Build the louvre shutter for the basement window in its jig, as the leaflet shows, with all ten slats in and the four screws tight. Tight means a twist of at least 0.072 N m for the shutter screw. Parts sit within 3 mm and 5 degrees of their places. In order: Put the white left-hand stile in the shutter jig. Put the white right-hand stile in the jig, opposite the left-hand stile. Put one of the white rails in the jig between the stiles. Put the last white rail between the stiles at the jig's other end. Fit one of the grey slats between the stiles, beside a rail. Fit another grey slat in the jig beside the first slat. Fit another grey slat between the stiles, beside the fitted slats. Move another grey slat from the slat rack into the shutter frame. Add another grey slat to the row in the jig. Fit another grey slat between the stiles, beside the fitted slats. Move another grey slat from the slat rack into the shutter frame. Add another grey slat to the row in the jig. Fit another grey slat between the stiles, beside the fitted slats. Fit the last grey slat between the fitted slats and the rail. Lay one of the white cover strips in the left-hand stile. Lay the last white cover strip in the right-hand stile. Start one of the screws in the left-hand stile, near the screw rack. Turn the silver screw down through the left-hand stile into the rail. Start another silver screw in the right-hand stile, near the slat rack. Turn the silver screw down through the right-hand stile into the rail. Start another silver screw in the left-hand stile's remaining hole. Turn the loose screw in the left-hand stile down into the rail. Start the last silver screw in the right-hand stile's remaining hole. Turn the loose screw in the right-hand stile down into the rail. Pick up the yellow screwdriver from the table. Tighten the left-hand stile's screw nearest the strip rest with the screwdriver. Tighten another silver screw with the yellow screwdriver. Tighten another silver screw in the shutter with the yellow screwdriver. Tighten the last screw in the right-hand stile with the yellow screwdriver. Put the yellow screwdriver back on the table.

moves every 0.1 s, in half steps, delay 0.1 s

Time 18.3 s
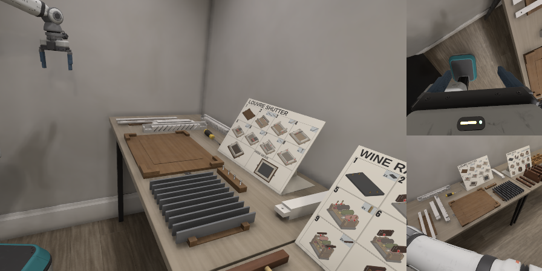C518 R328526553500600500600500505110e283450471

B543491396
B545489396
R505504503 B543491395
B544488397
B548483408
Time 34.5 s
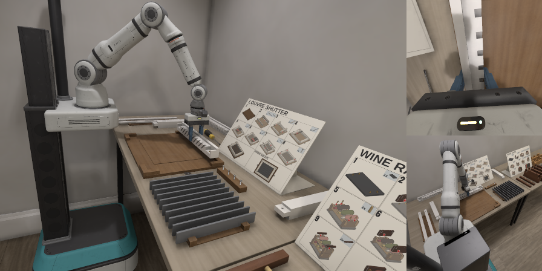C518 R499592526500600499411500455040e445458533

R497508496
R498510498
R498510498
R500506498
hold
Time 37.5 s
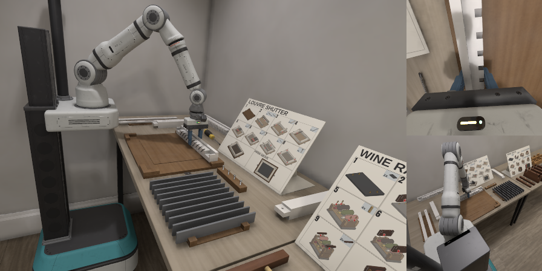C518 R498597526500600501411500455040e447461532

R500502500
hold
hold
hold
R500498500502502502500
R502500500
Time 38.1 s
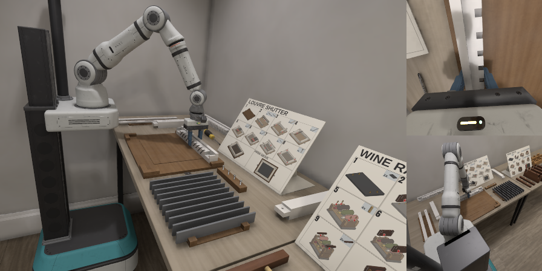C518 R498598526500600501411500455040e448462532

hold
R502500500
R502500500
R500502500
R500504500
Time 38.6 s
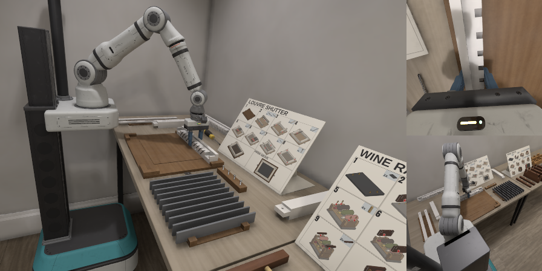C518 R499598526499600502410500456040e448462532

R500504500
R500506500
hold
R500502500
R500502500
hold
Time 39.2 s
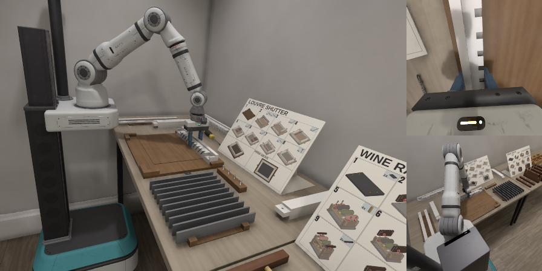C518 R499599526499600502410500456040e449463532

hold
R500498500
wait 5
R500500500500500500520
hold
hold
hold
hold
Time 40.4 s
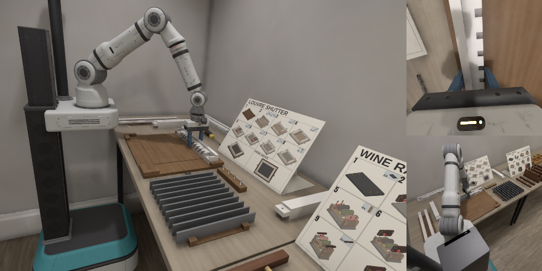C518 R499599526499600502410500455046e449463532

hold
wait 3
R500484500
R500464500
R500442500
R500430502
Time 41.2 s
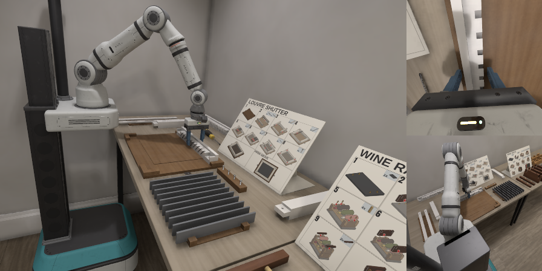C518 R499596526499600502410500456060e447461532

R506430513
R509438529
R515456550
R521472569
R525486583
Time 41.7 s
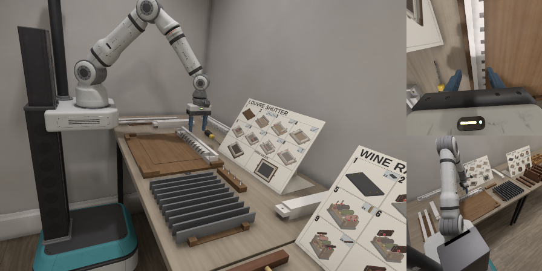C518 R501580531499600502410500456060e440452536

R528494588
R529496590
R527494591
R526494589500500498500
R526494589
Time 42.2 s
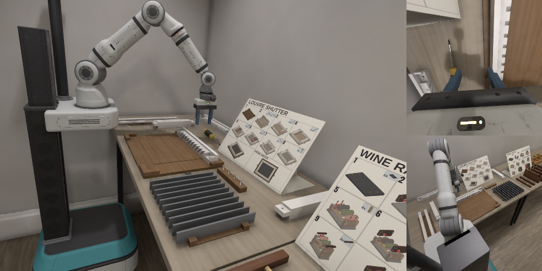C518 R508578554499600502410500456060e442455548

R528492588
R529494590500500500500
R529494590
R527494591
R527494591
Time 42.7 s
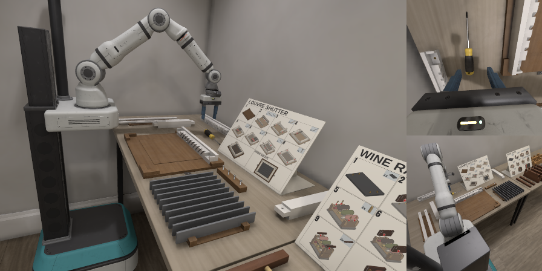C518 R515576574500600501410500456060e445460560

R525496591
R527496593
R527496591
R526500589
R526506587500500498500
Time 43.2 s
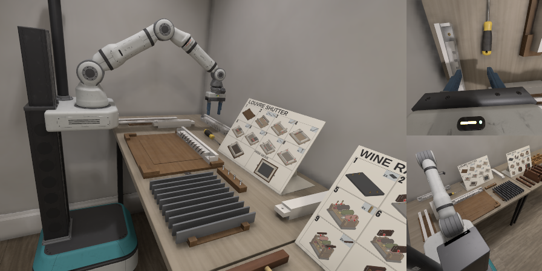C518 R522575598499600501410500456060e449469572

R525520581
R523534571
R518546556500500500500
R514548544
R510540533
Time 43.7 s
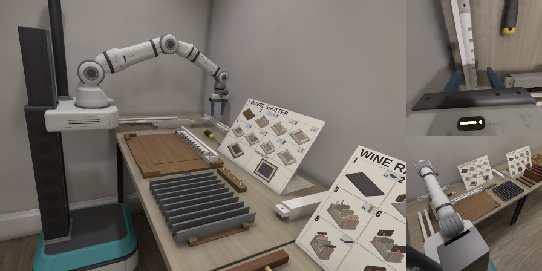C518 R529581620500600500410500456060e453485583

R508530523
R504516513
hold
hold
hold
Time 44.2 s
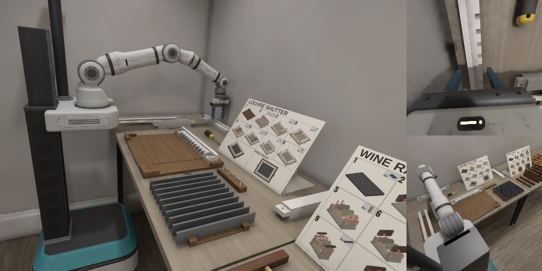C518 R531588625500600500410500456060e455494586

R500508500
R498520500
R498534500
R498542500
R498542500
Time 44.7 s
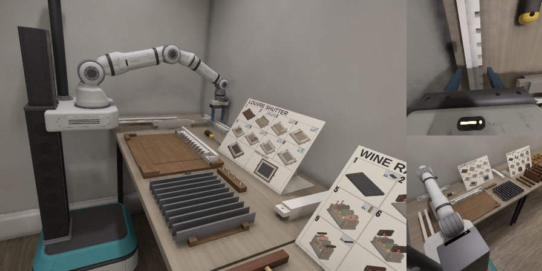C518 R531591625500600500410500456060e456496586

R498540502
R498532502
R500524500500498500500
R500512500
hold
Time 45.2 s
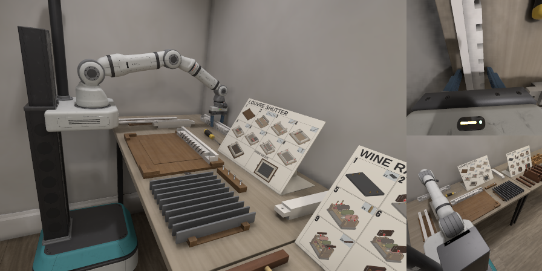C518 R531602626500600500411500455060e457502587

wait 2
R500498500500500500460
R500498500500500500460
R500500500500500500460
R500500500500500500460
R500500498500500500460
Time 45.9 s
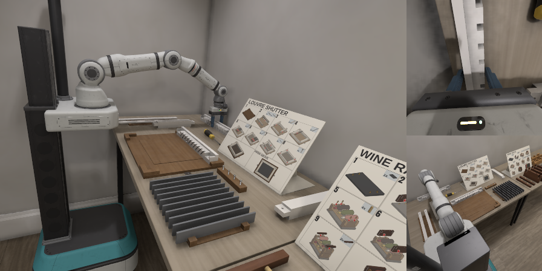C518 R531602626500600500411500455047e457503587

R500500500500500500460
hold
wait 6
R498484498
R495466497
R495438495
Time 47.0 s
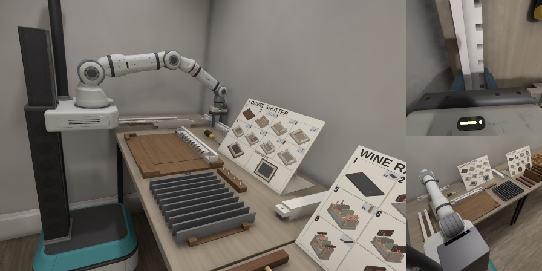C518 R531602625500600500411499455040e457502587

R491422494
R486420490500496500500
R479432485500488500500
R471454477500478500500
R466474470500470500500
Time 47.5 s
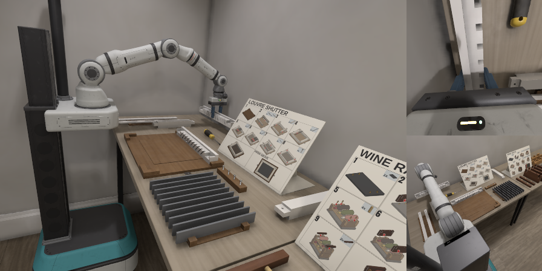C518 R528585623500600500413500451040e453487585

R461488466500466500500
R459490465500464500500
R459492465500462500500
R461492464500462500500
R461492464500464500500
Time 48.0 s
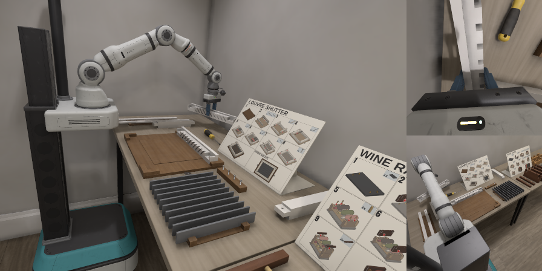C518 R518581615501600501432501427040e447473580

R461492464498464500500
R461492464498464500500
R463492464500464502500
R463492464500464502500
R461492462500462500500
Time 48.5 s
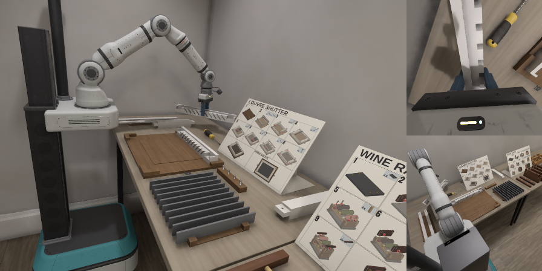C518 R508579606500600500460500409040e442463576

R459492463500462500500
R459492465500464500500
R461494464500464500500
R461494464498464500500
R463494464500464500500
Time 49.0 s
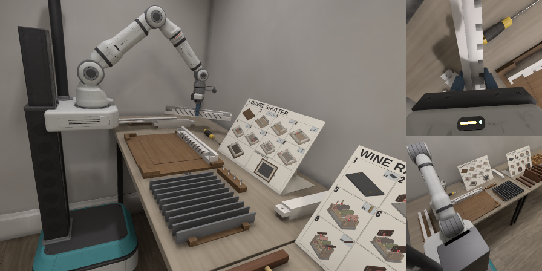C518 R498578596500600501493501400040e436455571

R463494462500464500500
R464494458500462500500
R464494456498462500500
R465496451498464500500
R468496447500464500500
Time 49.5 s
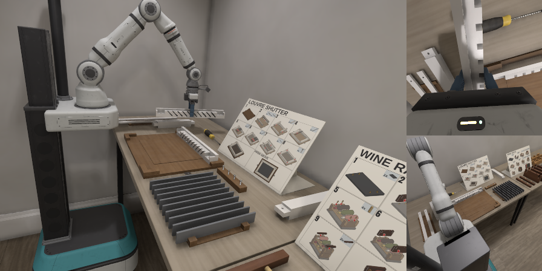C518 R489577586501600501527500404040e431448565

R467496443500464502500
R469496441500464500500
R469498441500464500500
R471496438500462500500
R472496436498462500500
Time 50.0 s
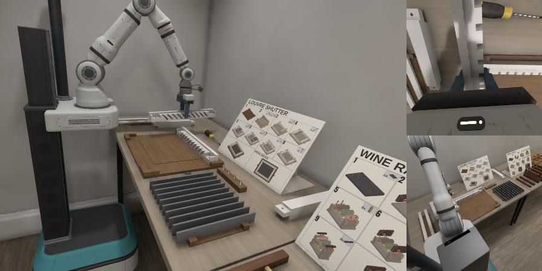C518 R480577572501600501557501418040e427443558

R473498438498464500500
R471498438498464500500
R471496438500464500500
R471496438500464500500
R471496438500464500500
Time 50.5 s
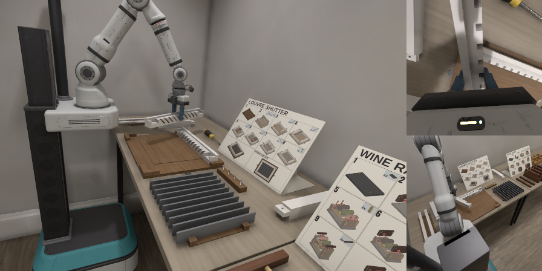C518 R473577556500600501581500441040e423439550

R471498438500462500500
R470498436498462500500
R470496436498464500500
R471496438500464500500
R469498439500464500500
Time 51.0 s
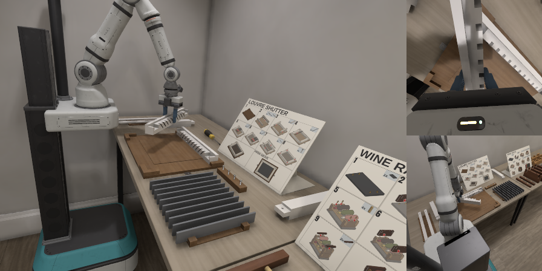C518 R466576542500600501595500469040e419436541

R468498437498462500500
R468500435498464500500
R468504433500464500500
R465510429500464498500
R462514426500464498500
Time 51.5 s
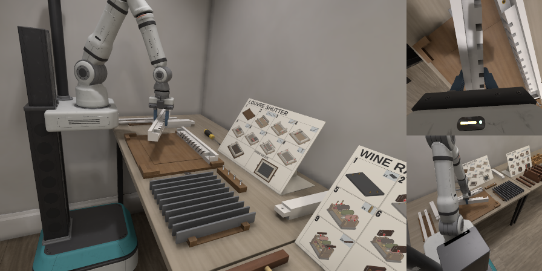C518 R457577524500600501600500505040e415435532

R459518422498466500500
R457522420498468500500
R457528420500468500500
R460532424500470500500
R472542444498480500500
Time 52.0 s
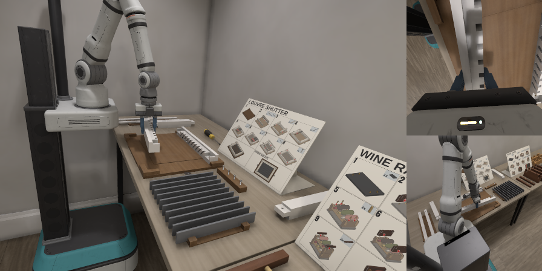C518 R446582504501600501593499535040e414437519

R486550470498490498500
R494548491
R498536498500498500500
R500518500
R500506500
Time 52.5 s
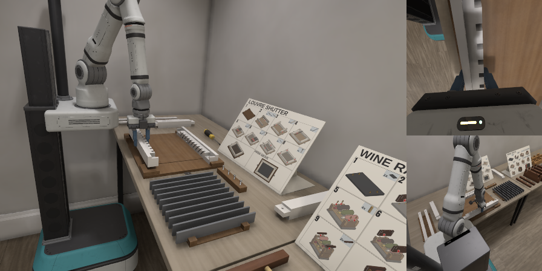C518 R442594496501600501589499545040e421445509

hold
hold
hold
R500498502
R503498504498500500500
hold
